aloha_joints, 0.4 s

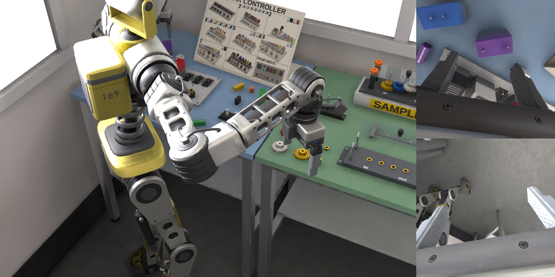R joints 50 104 -33 110 105 -104 12, 290 -475 352, 0 0 -100, 0 -100 0, 110. L joints -11 50 38 84 46 -103 29, 275 613 104, 2 3 -100, 85 -53 0, 73. Torso joints 482. Base. Camera -230 -1254 1232, 26 70 -67, 92 -38 -4
[-0.187, 0.873, 0.660, 1.471, 0.807, -1.796, 0.501, 0.66, 0.878, 1.815, -0.580, 1.912, 1.828, -1.808, 0.207, 1.00, 0.482, 0.000, 0.000, 0.000]

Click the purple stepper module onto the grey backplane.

[-0.023, 0.867, 0.596, 1.344, 0.729, -1.822, 0.822, 0.66, 0.878, 1.816, -0.580, 1.912, 1.828, -1.807, 0.207, 1.00, 0.482, 0.000, 0.000, 0.000]
